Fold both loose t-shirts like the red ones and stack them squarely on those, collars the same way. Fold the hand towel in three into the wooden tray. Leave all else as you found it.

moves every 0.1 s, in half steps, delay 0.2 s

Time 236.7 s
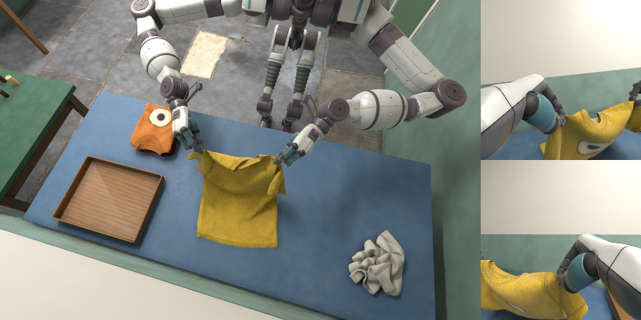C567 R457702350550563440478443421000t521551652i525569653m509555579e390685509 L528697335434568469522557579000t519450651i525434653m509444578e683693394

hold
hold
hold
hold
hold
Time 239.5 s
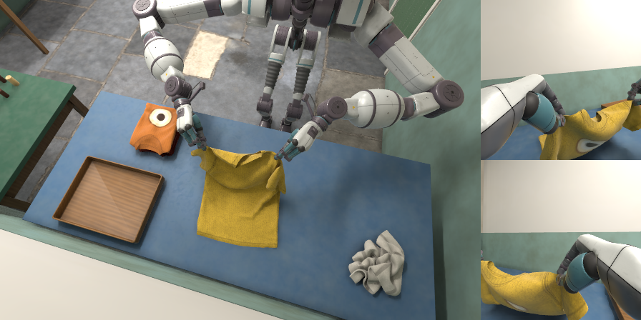C567 R458709356550563440478442421000t521551651i525569653m509555579e390688513 L530703342434568469522558579000t519450651i525434653m509444578e685697397

R507532530 L507536536500498498500
R507536530 L509538538
R507536532 L509538540498498498500
R507536532500498502500 L507538540498498500500
R507538532 L507540540e505524516
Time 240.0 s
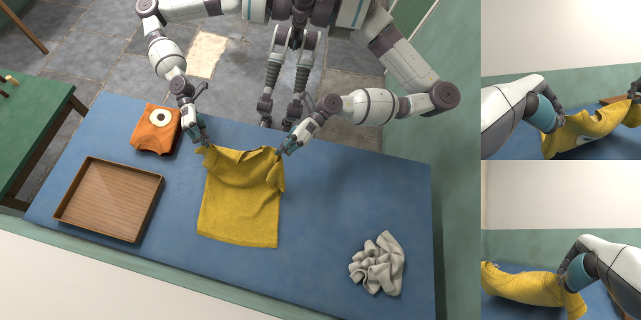C567 R460717364550563440479442421000t521551651i525569653m509555579e391691520 L531713351435568467521558579000t519450651i525434653m509444578e687703401

R507538532 L507542540500498500500e507522516
R507540534 L509542538498496498500e505524516
R507540534498500502500 L507542540
R507542532 L507544540
R507542532498498502500e509522528 L507546540500498500500
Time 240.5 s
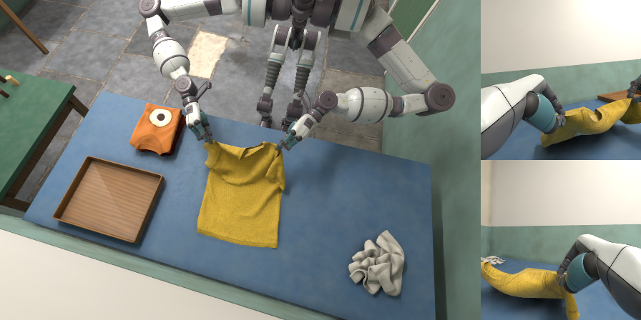C567 R462727372549564440480441421000t521551651i525569653m509555579e392695528 L534723361436568464519559578000t519450651i525434653m509444578e689709405

R507542530498496500500 L507546538498496500500
R507542530498496500500 L507546536
R505542528 L505546534498498500500e503528520
R505540528498498500500 L505546534498498500500e501526520
R505540528498496500500 L505546534498498500500e501528520
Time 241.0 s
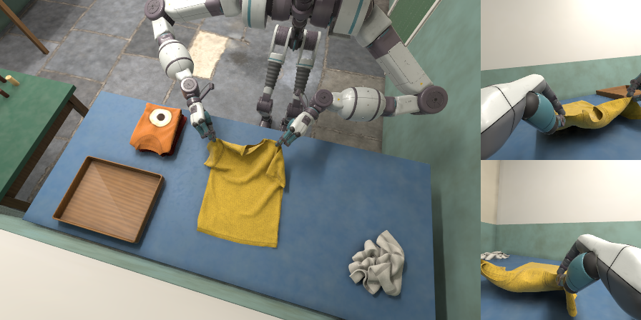C567 R463737380550563440482440422000t521551651i525569653m509555579e395703536 L535735370437568462518560578000t519450651i525434653m509444578e690718411

R503540530 L505542534496498500500e501530522
R505536530498498502500 L507540534e503528524
R505532530 L507536534e503524522
R507528530 L509532534500498502500e505520520
R505526528 L507530534
